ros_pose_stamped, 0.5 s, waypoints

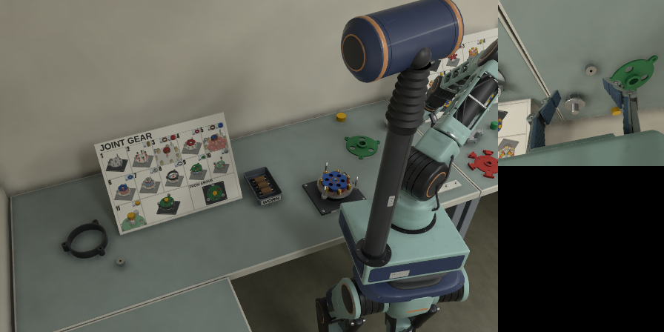R 560 -243 62, 40 14 -91, -35 94 -1, 99. Base. Camera -797 543 1224, 73 -10 -67, -16 -99 -2
pose: {position: {x: 0.5596, y: -0.2432, z: 0.0622}, orientation: {x: -0.176, y: 0.961, z: 0.035, w: 0.213}}
gripper: {position: 0.0989}
base: {forward: 0.0000, left: 0.0000, turn_left: 0.000}

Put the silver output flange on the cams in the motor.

pose: {position: {x: 0.6077, y: -0.2449, z: 0.0719}, orientation: {x: -0.177, y: 0.976, z: 0.018, w: 0.123}}
gripper: {position: 0.0572}
base: {forward: -0.0001, left: -0.0001, turn_left: 0.000}
